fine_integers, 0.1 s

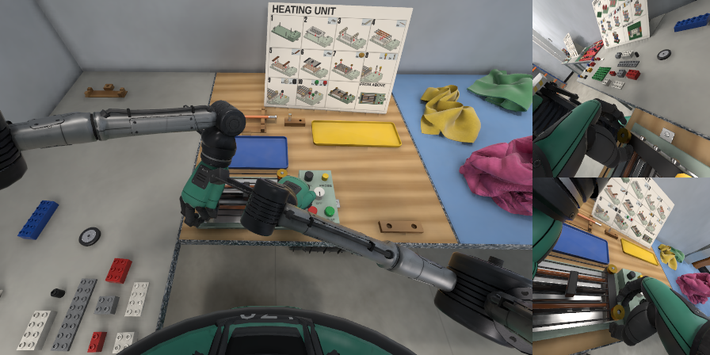R 354 -40 867, 0 0 -100, 85 -53 0, 37, tips 15 20 124, 24 72 125, 6 73 125, -10 40 66, -22 39 59. L 357 138 868, 0 0 -100, 85 -53 0, 37, tips 15 -21 124, 24 -72 125, 7 -73 125, -10 -40 66, -21 -39 60. Base. Head 0 52. Camera 99 0 1362, 57 0 -82, 0 -100 0
35412,-4022,86749,-27455,-15260,5,3706,1491,2050,12434,2417,7246,12510,633,7266,12492,-963,3994,6602,-2159,3943,5909,35680,13810,86761,27440,15258,-12,3704,1462,-2061,12446,2409,-7228,12513,661,-7302,12481,-986,-4031,6569,-2147,-3875,5963,0,0,0,-14,9086

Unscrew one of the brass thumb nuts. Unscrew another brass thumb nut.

35402,-3964,86794,-27452,-15311,26,3272,1491,2450,12434,2417,6946,12510,633,6966,12492,-966,3987,6603,-2137,3936,5853,35698,13826,86775,27462,15292,26,3271,1462,-2461,12446,2409,-6928,12513,661,-7002,12481,-991,-4045,6489,-2126,-3870,5968,0,1,0,-14,9081
